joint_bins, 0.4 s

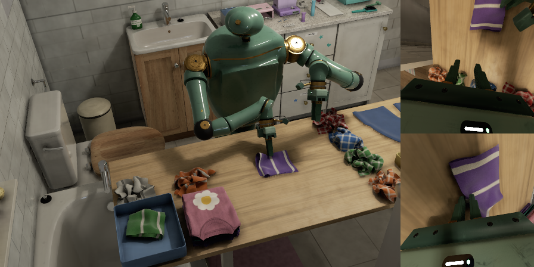R joints 74 13 -88 117 83 -135 63, 446 -9 20, 52 -6 -85, 84 -10 53, 12. L joints 70 45 -40 134 111 -129 15, 480 176 189, 47 -21 -86, -86 12 -50, 34. Torso joints 238. Base. Camera 1736 -584 1243, -77 16 -62, 26 96 -7

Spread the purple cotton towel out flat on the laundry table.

136 128 131 130 140 123 131 21 128 128 128 128 128 128 128 79 128 128 128 128
